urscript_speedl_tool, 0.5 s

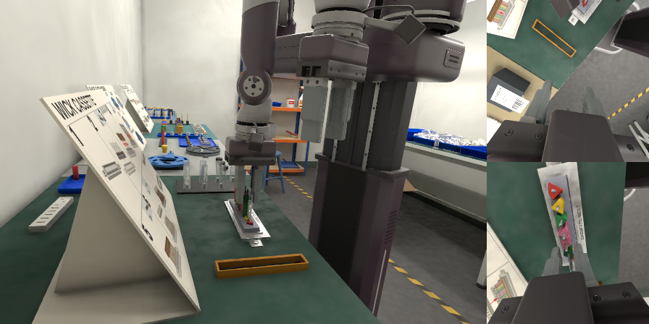R 21 216 572, 0 100 0, 97 0 24, 22. L 120 52 415, 0 100 0, 76 0 65, 50. Base. Camera 284, 2 24 97, 100 -6 0

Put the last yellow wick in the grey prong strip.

speedl(in_tool([0.002, -0.002, -0.047, 0.00, 0.00, 0.00]), a=5) # right
rq_move(194) # right
speedl(in_tool([0.000, 0.000, 0.000, 0.00, 0.00, 0.00]), a=5) # left
rq_move(119) # left
set_base([0.000, 0.000, 0.000])
